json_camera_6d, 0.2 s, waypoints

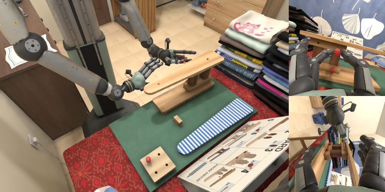R 62 -116 889, 82 -43 36, -2 -66 -75, 119, tips 0 -69 145, 23 67 147, 0 67 147, -23 67 147. L 191 -178 896, 55 37 -74, -83 34 -45, 12, tips 0 17 144, 23 -79 145, 0 -13 146, -23 -87 141. Camera 730, -6 -64 -76
{"right": {"position": [0.062, -0.116, 0.889], "rotation": [-0.565, -0.610, 0.556, -0.020, -0.664, -0.748], "gripper": 0.119, "thumb": [0.000, -0.069, 0.145], "index": [0.023, 0.067, 0.147], "middle": [0.000, 0.067, 0.147], "ring": [-0.023, 0.067, 0.147]}, "left": {"position": [0.191, -0.178, 0.896], "rotation": [-0.090, -0.863, -0.497, -0.827, 0.343, -0.445], "gripper": 0.012, "thumb": [0.000, 0.017, 0.144], "index": [0.023, -0.079, 0.145], "middle": [0.000, -0.013, 0.146], "ring": [-0.023, -0.087, 0.141]}}

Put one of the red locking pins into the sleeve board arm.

{"right": {"position": [0.062, -0.116, 0.889], "rotation": [-0.565, -0.610, 0.556, -0.020, -0.664, -0.748], "gripper": 0.119, "thumb": [0.000, -0.069, 0.145], "index": [0.023, 0.067, 0.146], "middle": [0.000, 0.067, 0.146], "ring": [-0.023, 0.067, 0.146]}, "left": {"position": [0.193, -0.175, 0.894], "rotation": [-0.059, -0.876, -0.479, -0.824, 0.314, -0.472], "gripper": 0.000, "thumb": [0.000, -0.004, 0.135], "index": [0.023, -0.079, 0.145], "middle": [0.000, 0.017, 0.129], "ring": [-0.023, -0.089, 0.139]}}
